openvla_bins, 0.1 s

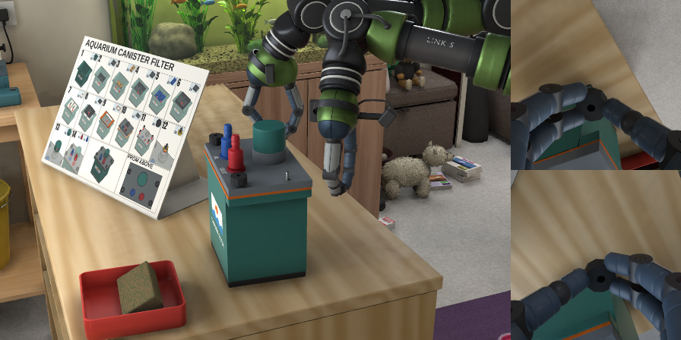R 36 -74 1391, 5 92 40, 99 0 -13, 13, tips 0 -14 142, 12 15 145, -12 17 146. L 125 21 1160, 4 90 44, -30 43 -85, 12, tips 0 14 142, 12 -16 146, -12 -15 146. Base. Camera 672, -2 -92 -40

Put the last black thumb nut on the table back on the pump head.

124 121 116 128 126 126 0 128 128 128 128 128 128 128 128 128 118 118 125 128 131 130 0 128 128 128 128 128 128 128 128 128 128 128 128
